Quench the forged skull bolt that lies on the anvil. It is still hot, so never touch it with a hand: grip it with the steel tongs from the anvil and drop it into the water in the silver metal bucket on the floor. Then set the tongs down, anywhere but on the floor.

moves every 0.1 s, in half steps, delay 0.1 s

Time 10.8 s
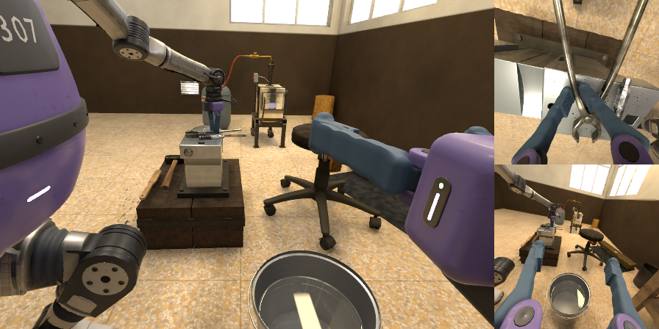C523 R532513298501507600600506498100e454522226 L470574509501600500553500415010e418490454

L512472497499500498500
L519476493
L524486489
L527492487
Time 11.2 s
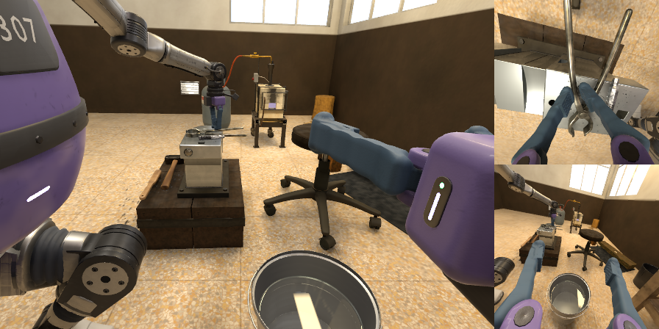C523 R532513298501507600600506498100e454522226 L473569507501600500553499415011e418489455

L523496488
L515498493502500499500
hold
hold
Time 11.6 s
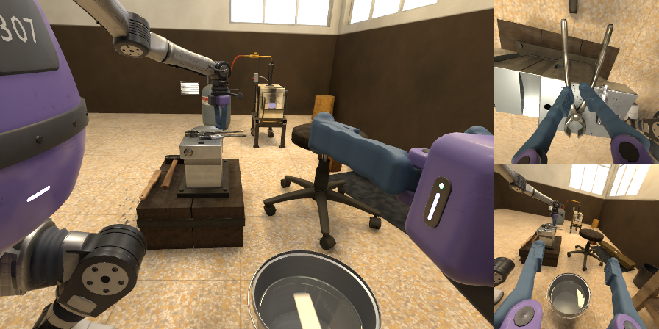C523 R532513298501507600600506498100e454522226 L477569506502600500553500415010e419489454

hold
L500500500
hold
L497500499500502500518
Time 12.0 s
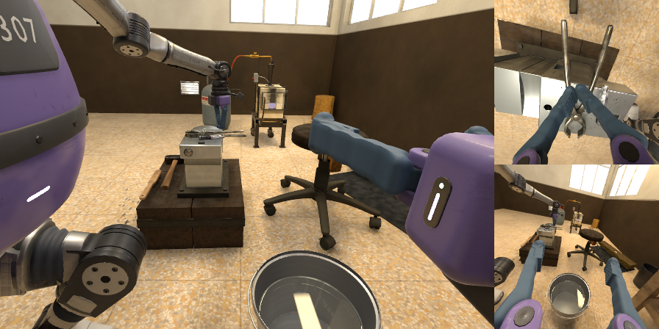C523 R532513298501507600600506498100e454522226 L477569506502600500553499415000e419489454

L489502502498508501500
L480504506499514503500
L472506508501516502500
L474508507501514502500
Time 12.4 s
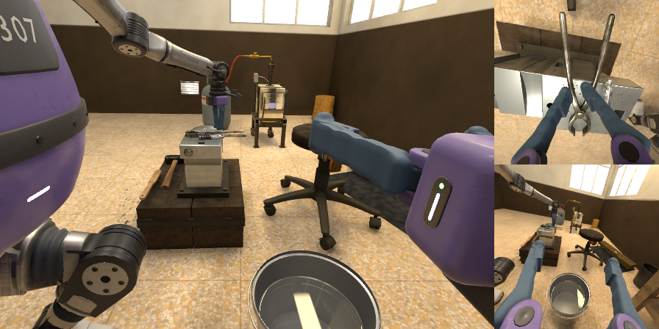C523 R532513298501507600600506498100e454522226 L474569506501600500546500411018e418488455

L486512504499510503500
L494518502
L497522499
L500520500502500499522
